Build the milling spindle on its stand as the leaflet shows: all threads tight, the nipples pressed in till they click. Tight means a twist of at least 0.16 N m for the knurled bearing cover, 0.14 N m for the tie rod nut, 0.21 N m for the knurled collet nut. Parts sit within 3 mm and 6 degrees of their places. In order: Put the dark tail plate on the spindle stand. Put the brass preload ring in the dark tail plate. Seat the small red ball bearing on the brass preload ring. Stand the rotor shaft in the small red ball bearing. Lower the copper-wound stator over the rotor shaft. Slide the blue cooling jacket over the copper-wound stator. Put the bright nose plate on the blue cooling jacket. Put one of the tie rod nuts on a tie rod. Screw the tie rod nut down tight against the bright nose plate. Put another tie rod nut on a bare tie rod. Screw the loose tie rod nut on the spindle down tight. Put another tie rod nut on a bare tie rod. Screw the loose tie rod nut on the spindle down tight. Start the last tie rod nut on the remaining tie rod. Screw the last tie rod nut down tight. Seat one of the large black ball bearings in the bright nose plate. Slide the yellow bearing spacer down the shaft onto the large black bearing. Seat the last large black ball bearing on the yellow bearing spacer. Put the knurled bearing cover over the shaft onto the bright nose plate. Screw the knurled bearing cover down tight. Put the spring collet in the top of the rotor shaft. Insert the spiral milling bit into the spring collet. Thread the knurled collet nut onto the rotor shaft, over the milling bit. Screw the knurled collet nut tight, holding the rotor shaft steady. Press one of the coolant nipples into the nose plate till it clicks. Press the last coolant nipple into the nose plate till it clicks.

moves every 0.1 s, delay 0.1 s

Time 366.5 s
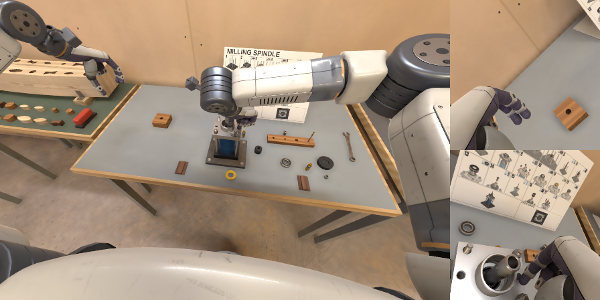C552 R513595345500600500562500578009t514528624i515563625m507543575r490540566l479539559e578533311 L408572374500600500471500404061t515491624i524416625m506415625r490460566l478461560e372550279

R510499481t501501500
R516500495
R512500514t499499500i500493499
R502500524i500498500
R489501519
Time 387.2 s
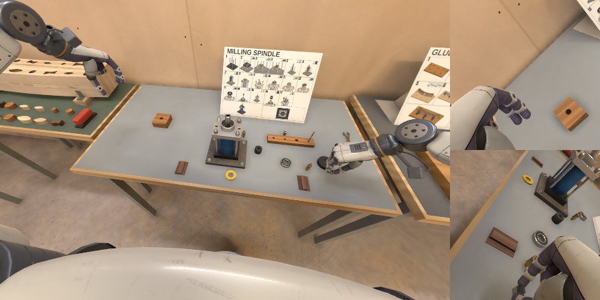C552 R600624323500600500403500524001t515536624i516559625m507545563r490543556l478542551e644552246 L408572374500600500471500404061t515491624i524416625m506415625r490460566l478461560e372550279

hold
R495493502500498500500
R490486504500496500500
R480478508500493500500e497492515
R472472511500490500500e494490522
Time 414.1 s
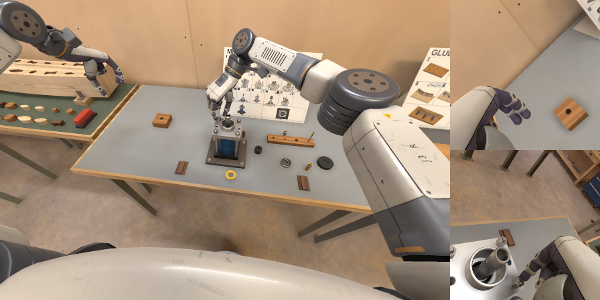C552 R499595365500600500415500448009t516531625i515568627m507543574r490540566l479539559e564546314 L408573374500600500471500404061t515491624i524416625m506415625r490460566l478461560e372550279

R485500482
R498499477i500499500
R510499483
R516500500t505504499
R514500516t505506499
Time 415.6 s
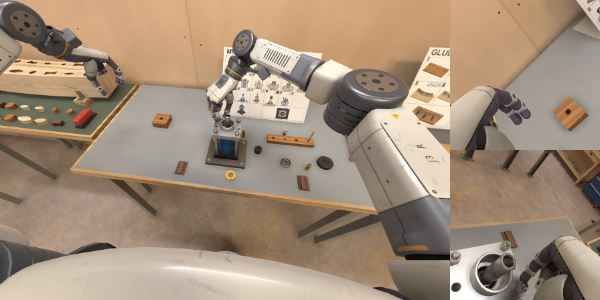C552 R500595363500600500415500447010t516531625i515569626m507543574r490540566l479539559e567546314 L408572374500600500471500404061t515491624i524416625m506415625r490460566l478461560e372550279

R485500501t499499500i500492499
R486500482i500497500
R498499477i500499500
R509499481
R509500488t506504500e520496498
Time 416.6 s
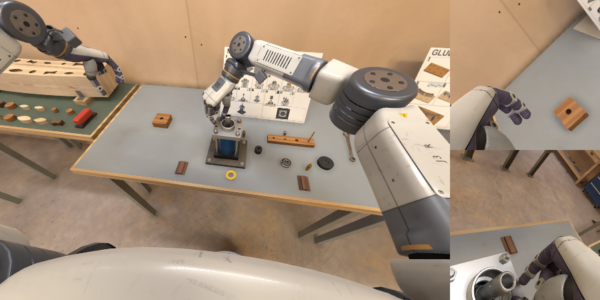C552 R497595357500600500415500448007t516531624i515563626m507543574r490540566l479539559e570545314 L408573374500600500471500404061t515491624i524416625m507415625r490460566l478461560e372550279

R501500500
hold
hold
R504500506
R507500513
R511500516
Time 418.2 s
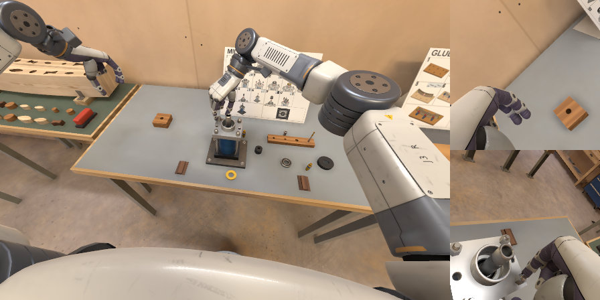C552 R502595365500600499415499447014t515530624i514575627m507543574r490540566l479539559e566547315 L408572374500600500471500404061t515491624i524416625m506415625r490460566l478461560e373550280

R504501509i504469492
R503501511i505468491
R502501512i505469490
R494500507i500502501
R488499503i497517506
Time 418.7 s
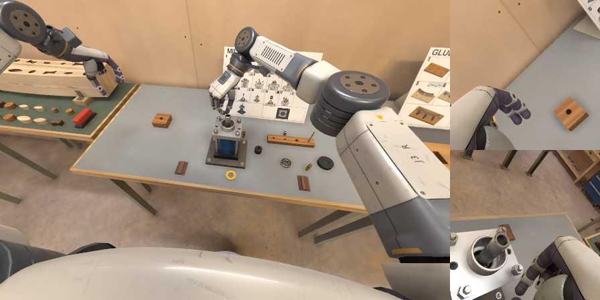C552 R501595368500600499415500448000t515530624i519543618m507543574r490540566l479539559e560547314 L408573374500600500471500404061t515491624i524416625m506415625r490460566l478461560e372550279

R486499498i497519506
R488500494i498512503
R496500488
R504500483e534495499
R505500487
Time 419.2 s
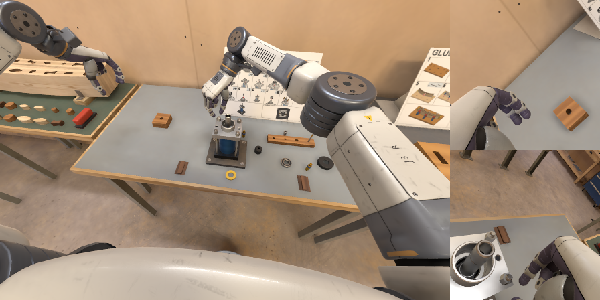C552 R496595366500600500415500448007t515530624i515562625m507544574r490540566l479539559e558548314 L408573374500600500471500404061t515491624i524416625m506415625r490460566l478461560e372550279

hold
hold
R499500500
hold
hold
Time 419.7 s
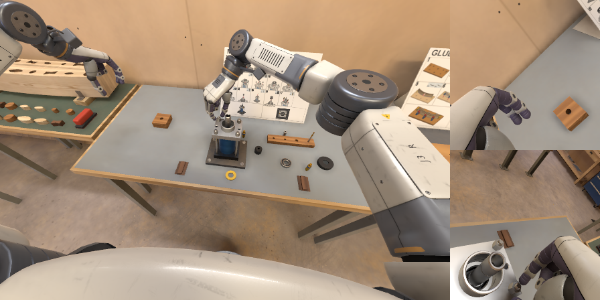C552 R497595363500600500415500448008t515530624i515563625m507544574r490540566l479539559e564547314 L408573374500600500471500404061t515491624i524416625m507415625r490460566l478461560e372550279

hold
hold
hold
R499500500
hold
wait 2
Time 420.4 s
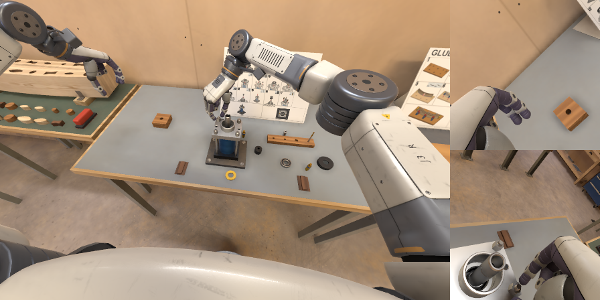C552 R497595363500600500415500448008t515530624i515563625m507544574r490540566l479539559e564547314 L408573374500600500471500404061t515491624i524416625m507415625r490460566l478461560e372550279

R508500501
R513500504
R505500509
R493500511
R485501499i501493499
R485501483
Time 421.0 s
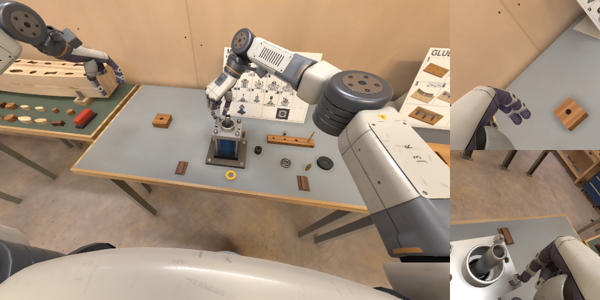C552 R498595366500600500415500448009t515530624i515565625m507543574r490540566l479539559e560547315 L408573374500600500471500404061t515491624i524416625m506415625r490460566l478461560e372550279

R498500477i500499500e527494499
R510499482i500501500
R512499494t504504500
R509499507t504505499
R510500515t501502500
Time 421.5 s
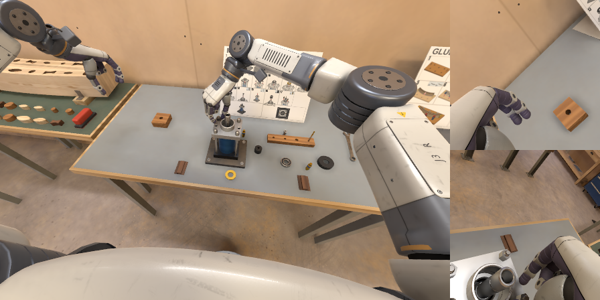C552 R498594359500600500415500448009t515529624i516563625m507543574r490540566l479539559e569545314 L408572374500600500471500404061t515491624i524416625m507415625r490460566l478461560e372550279

R512501516
R511501513t499499500
R508502511i499492499
R505503509i500486498
Ri500482497
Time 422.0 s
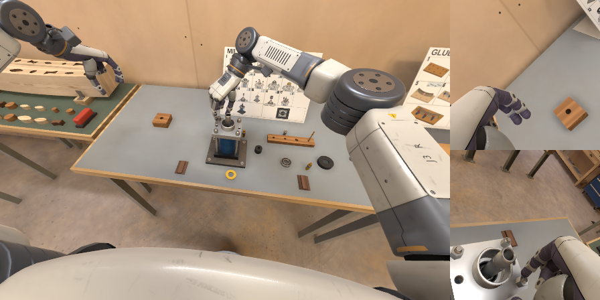C552 R502594364499600499415499447014t515530624i515576627m507543574r490540566l479539559e566546315 L408572375500600500471500404061t515491624i524416625m506415625r490460566l478461560e372550280

Ri502479497
Ri503478496
R505501503i503476495
R505501505i504475494
R504501508i504473493
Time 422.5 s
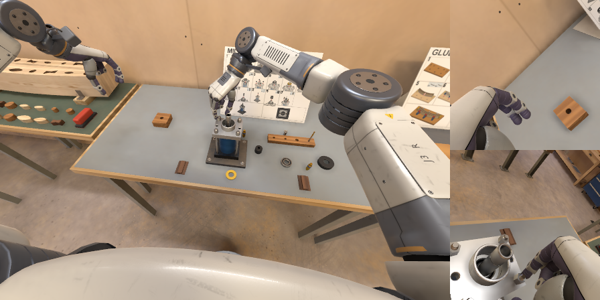C552 R501594365499600500415499447013t515530624i514574627m507543574r490540566l479539559e565546315 L408572374500600500471500404061t515491624i524416625m507415625r490460566l478461560e373550280

R502501510i504472492
R500501510i504473492
R494500506i499502501
R489499504i497514505
R486500499i497516505
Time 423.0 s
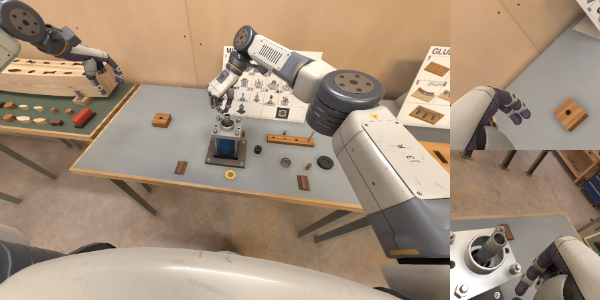C552 R500595368500600500415500448000t515530624i518547620m507543574r490540566l479539559e557547314 L408572374500600500471500404061t515491624i524416625m507415625r490460566l478461560e372550279

R487500494
R496500487
R505499483e533494501
R506500487i500501500
R502500495
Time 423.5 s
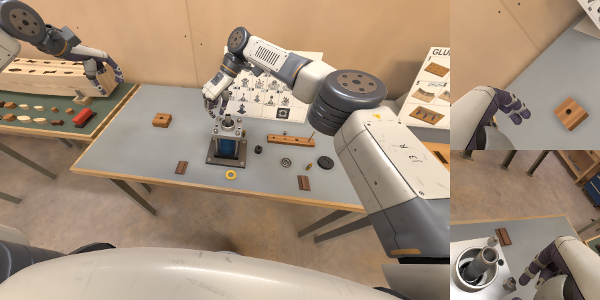C552 R497595364500600500415500448008t515530624i515562625m507544574r490540566l479539559e561546314 L408572374500600500471500404061t515491624i524416625m506415625r490460566l478461560e372550279

hold
hold
R500496500t500498500i499503500
R501490499
R500481500t500499500i500502500
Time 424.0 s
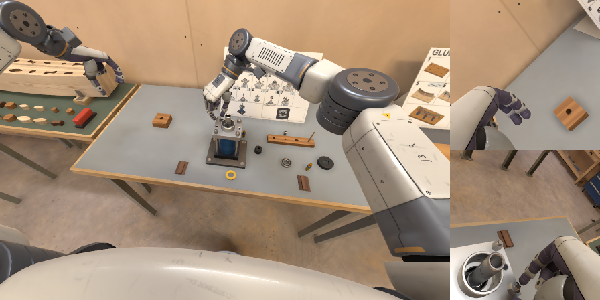C552 R497594363500600500415500448009t515530624i515563625m507544574r490540566l479539559e564546314 L408573374500600500471500404061t515491624i524416625m507415625r490460566l478461560e372550279

R500474500
R499473500
R500478500
R500488500
hold
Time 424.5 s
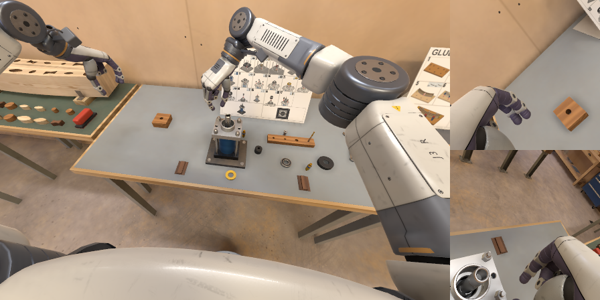C552 R497583363500600500415500448011t515528624i515565625m507544574r490540566l479539559e563541314 L408572374500600500471500404061t515491624i524416625m506415625r490460566l478461560e372550279

R500500500
hold
R500500500500501500500
R501498500500503500500
R503496500499506500500
R505492499499511500500e517491499
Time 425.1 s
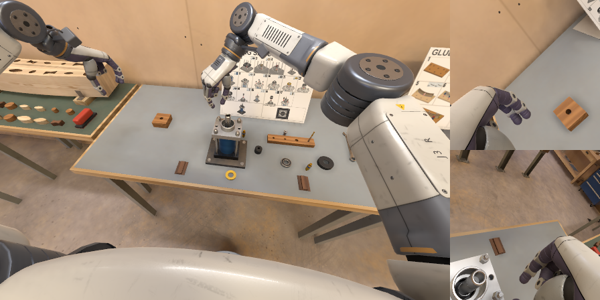C552 R497581363500600500413500450011t515528624i515565625m507544574r490540566l479539559e563540314 L408572374500600500471500404061t515491624i524416625m506415625r490460566l478461560e372550279

R507490499498515499500
R510489498498517499500
R512490498498518499500
R513491498498519500500
R513492498497519500500e529488490
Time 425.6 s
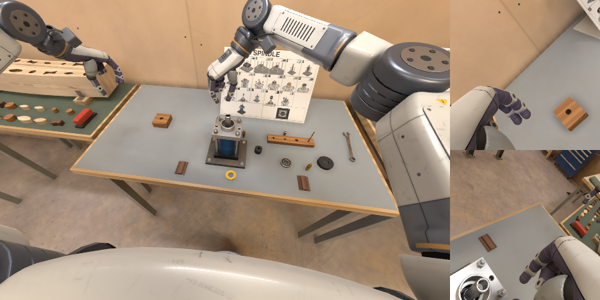C552 R502576362501600496403500477011t515528624i515565625m507544574r490540566l479539559e575536312 L408572374500600500471500404061t515491624i524416625m506415625r490460566l478461560e372550279

R514494497497519500500e528489490
R515496497498519500500e528492490
R515499498498519500500e527493489
R515501498498518501500e524492489
R514504498497518501500
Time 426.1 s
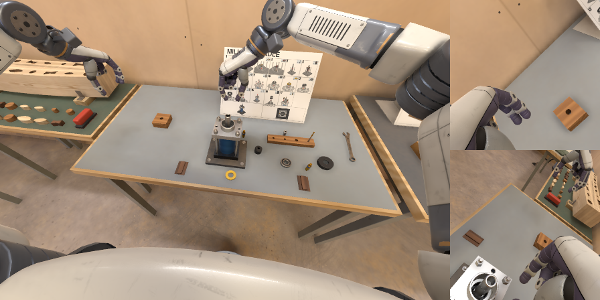C552 R510575361499600492401500512011t515528624i515565625m507544574r490540566l479539559e589531307 L408573374500600500471500404061t515491624i524416625m506415625r490460566l478461560e372550279

R513508498497519501500
R510511498498519500500
R509513498498519501500
R507514499498519501500e512491491
R505515500498519501500e508489492
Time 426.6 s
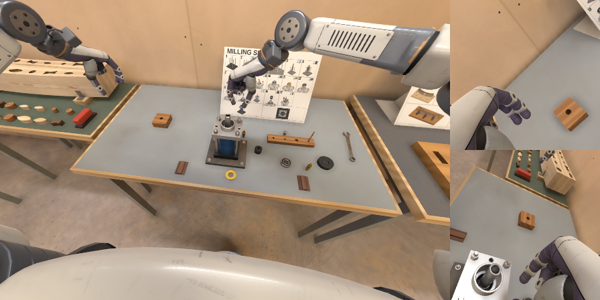C552 R515579360494599488410500544011t515528624i515565625m507544574r490540566l479539559e600528301 L408572374500600500471500404061t515491624i524416625m506415625r490460566l478461560e372550279

R503516499498518501500e505489493
R502516499498518501500e503490494
R502517500499516501500e500490496
R501519500499512501500e498492498
R500519500499507501500
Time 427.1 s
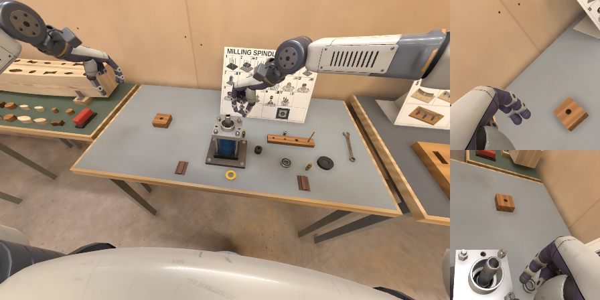C552 R517588359488599488428500570011t515528624i515565625m507544574r490540566l479539559e602523298 L408572374500600500471500404061t515491624i524416625m507415625r490460566l478461560e372550279

R500517500500503500500
R501513500
R500508500
R500503500500500500500
hold
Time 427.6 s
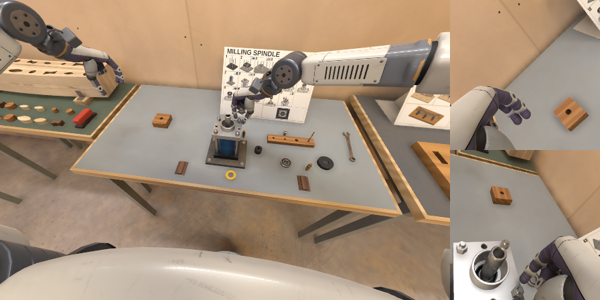C552 R516595359487599488431500573011t515528624i515565625m507544574r490540566l479539559e601523299 L408573374500600500471500404061t515491624i524416625m506415625r490460566l478461560e372550279

hold
R498500497t500503500i500499500
R498500493t501509498i501493498m500500498r500500498l500500499
R505500489t500503500i500498500m499500500r500499500l500500499
R514500488t501508498i501492498m500500498r500500498l500500498
R515501491t501512496i502485495m500500497r500500497l501500497
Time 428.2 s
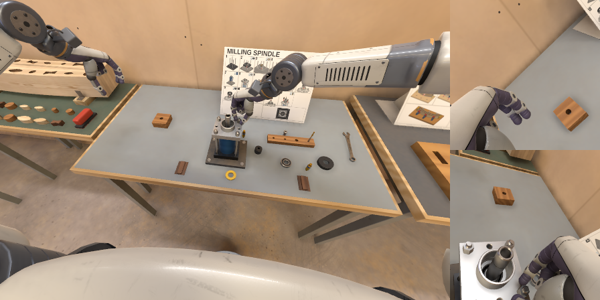C552 R517595357487598488432500573004t515534623i516564625m506544573r490540565l479539559e603522298 L408573374500600500471500404061t515491624i524416625m506415625r490460566l478461560e372550279

R513503495t501511496i502480494e507498494
Rt500505498i501483495m500500497r500500497l501501497
R509505498t500499500m500500497r500500497
Rt500498501m500500497l500500498
Rm500500497r500501497l500500498
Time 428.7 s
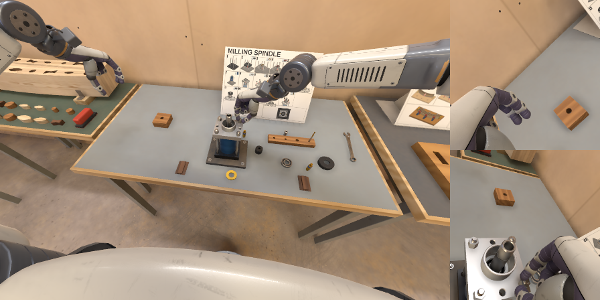C552 R520593355486598489431498572000t516544620i516570626m506544569r490540561l479540555e607521295 L408573374500600500471500404061t515491624i524416625m506415625r490460566l478461560e373550279

R509505500m500500497l500500498
R510505502m500500497r500501498l500501498
R512505504r499501498
R514506506m500501498l500501499
R516506509i501481495r500501499l500501499
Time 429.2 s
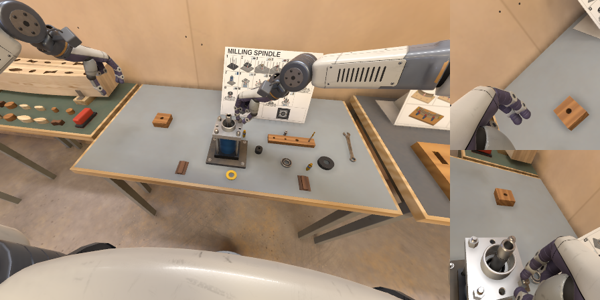C552 R520593355486598489431498572000t516542621i516571626m507544564r490541557l479541552e607522296 L408573374500600500471500404061t515491624i524416625m506415625r490460566l478461560e373550279

R517506512t500501500i501480495m500501499r500502499
R510507509t500499501i502486497
R497500511t499488504i499507503m500499512r500498510l501498509
R488499511
R483500503t499491502i499507502
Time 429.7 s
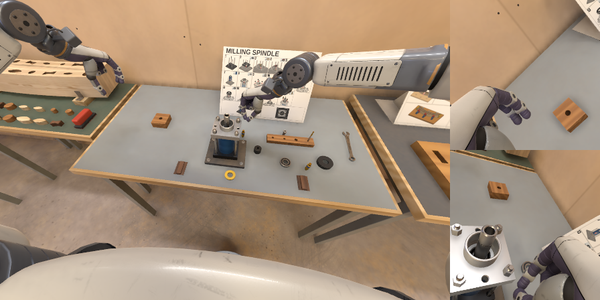C552 R523595360487598488431500573000t516539622i516556623m507544565r490542558l479541553e605525297 L408572374500600500471500404061t515491624i524416625m507415625r490460566l478461560e372550279

R485500495
R491500493
hold
hold
hold
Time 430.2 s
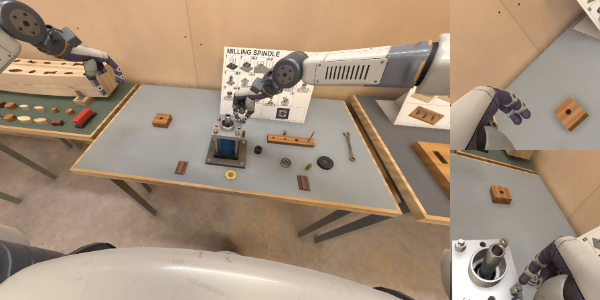C552 R517595360487599488431500573008t515531624i515563626m507544575r490540566l479539560e602524299 L408572374500600500471500404061t515491624i524416625m506415625r490460566l478461560e372550279

R500496501t500498500i500502500
R500490500e499493498
R500480500
R500474501
R501474502
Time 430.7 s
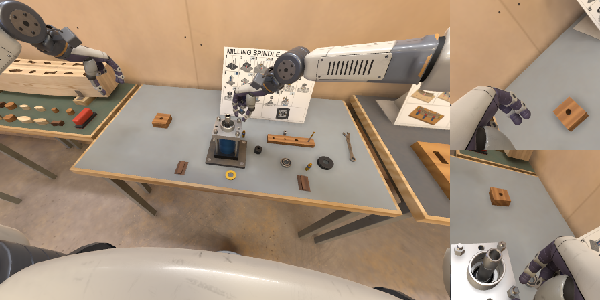C552 R517591360487598488432500573010t515529624i516565625m507544575r490540566l479539560e602522298 L408572374500600500471500404061t515491624i524416625m506415625r490460566l478461560e372550279

R502479501
R501487500
hold
hold
hold
